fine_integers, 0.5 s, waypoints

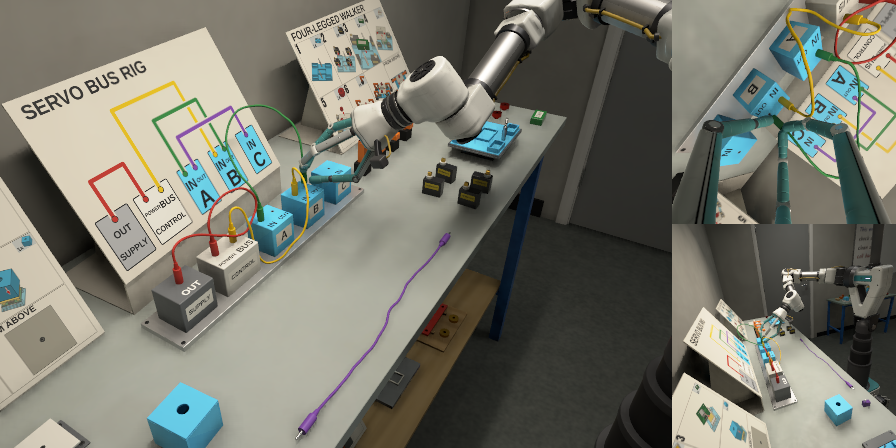R 686 -89 111, 77 13 -63, 62 11 78, 12, tips 0 -25 199, 6 2 194, -6 1 194. Base. Camera 215 674 610, 39 -72 -57, -88 -47 -1
68618,-8926,11082,15590,18490,8866,1212,0,-2521,19915,550,156,19383,-628,148,19399,0,0,0

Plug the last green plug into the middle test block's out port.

68372,-8951,10107,15611,18511,8839,1333,0,-2222,19913,-795,-233,18816,768,-204,18825,1,-15,2
